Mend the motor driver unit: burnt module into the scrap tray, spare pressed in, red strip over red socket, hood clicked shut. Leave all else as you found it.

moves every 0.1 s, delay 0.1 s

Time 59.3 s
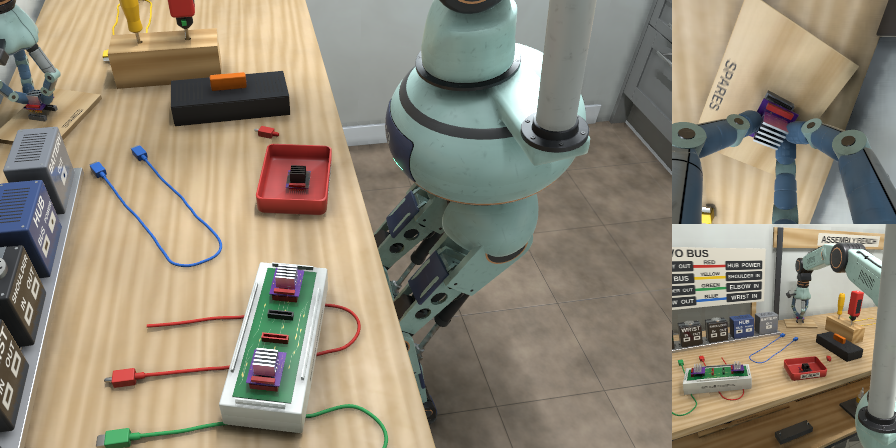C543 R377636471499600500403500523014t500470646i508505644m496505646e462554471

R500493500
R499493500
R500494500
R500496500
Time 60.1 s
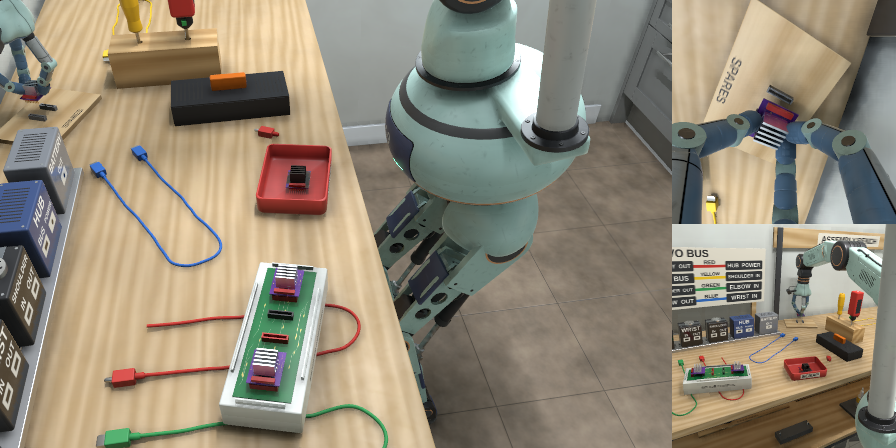C543 R377632471499600500403500523014t500470646i508505644m496505646e463552471

hold
R503491500
R507481499
R512473496
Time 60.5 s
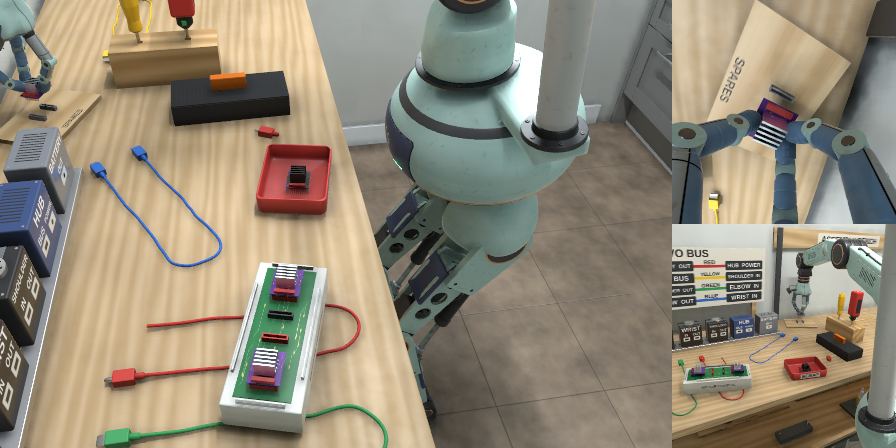C543 R378630471499600500403499523014t500470646i508504644m496504645e463551471

R518472493
R525478488
R532486484
R537491482
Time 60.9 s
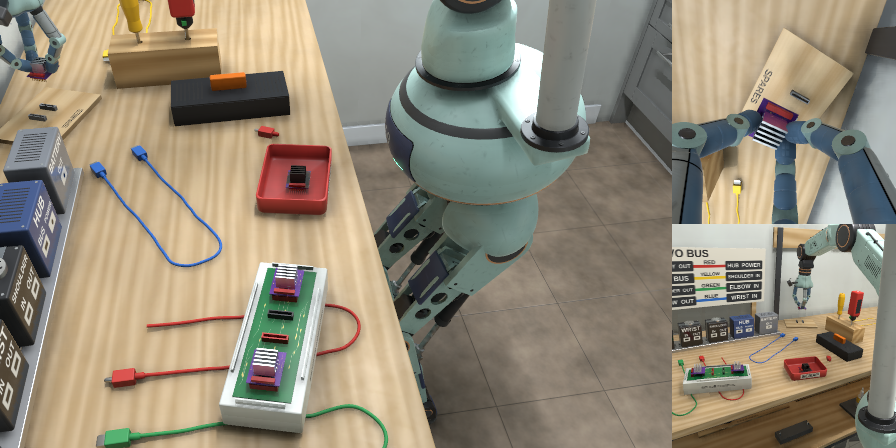C543 R387620467499600500403499523014t500470646i508504644m496504645e470536470

R538493482500499499500
R538494481
R537494480500499499500
R538495480
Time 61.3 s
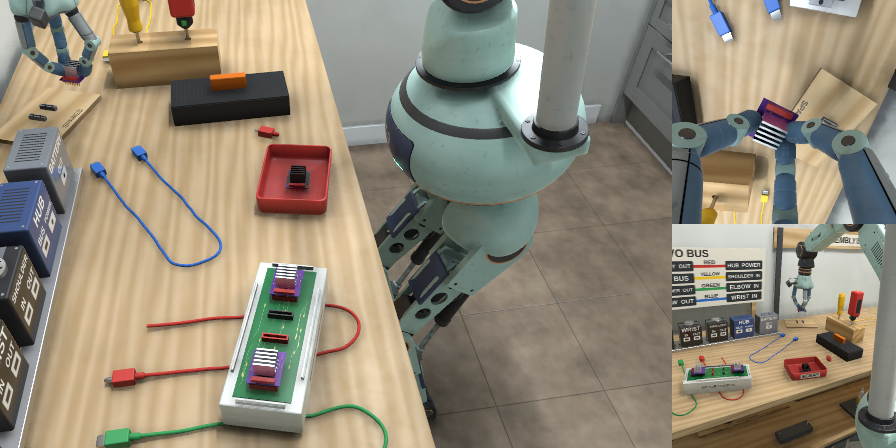C543 R404617459499600500403499522014t500470646i508504644m496504645e482520466

R537496481
R536496480500499499500
R536497477
R532498473
